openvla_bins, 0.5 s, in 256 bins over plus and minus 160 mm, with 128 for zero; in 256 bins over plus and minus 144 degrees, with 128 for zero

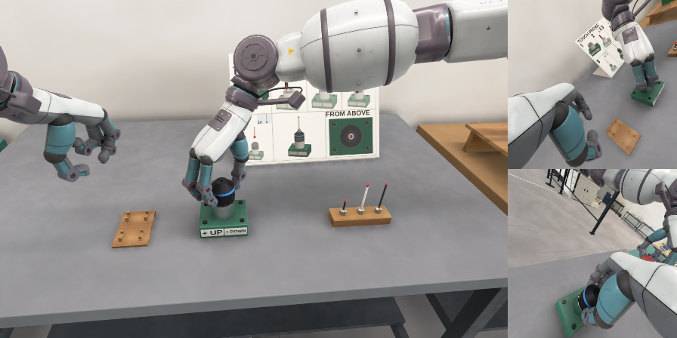R -65 40 620, -1 82 58, -76 37 -54, 45, tips 21 24 153, 34 89 155, 8 88 155. L -292 -2 563, -1 81 58, -34 54 -77, 13, tips 24 -35 133, 26 -82 136, 9 -55 93. Camera 1343, 1 -81 -58

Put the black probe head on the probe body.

128 128 128 128 111 116 134 128 121 128 128 137 128 129 138 127 128 128 128 128 128 128 28 128 128 128 128 128 128 128 128 128
